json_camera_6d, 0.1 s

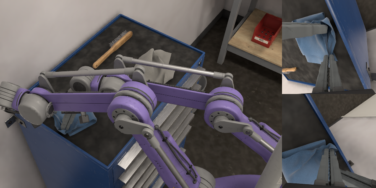R -264 112 1185, -39 64 66, -87 -2 -50, 2. L -318 65 1217, 29 25 92, -76 64 6, 3. Camera 1974, 2 -64 -77
{"right": {"position": [-0.264, 0.112, 1.185], "rotation": [0.304, 0.770, -0.560, -0.869, -0.017, -0.495], "gripper": 0.002}, "left": {"position": [-0.318, 0.065, 1.217], "rotation": [0.576, 0.724, -0.379, -0.764, 0.642, 0.063], "gripper": 0.003}}

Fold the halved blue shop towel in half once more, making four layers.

{"right": {"position": [-0.257, 0.104, 1.182], "rotation": [0.327, 0.776, -0.540, -0.856, 0.002, -0.517], "gripper": 0.000}, "left": {"position": [-0.310, 0.055, 1.215], "rotation": [0.583, 0.713, -0.390, -0.760, 0.648, 0.046], "gripper": 0.004}}
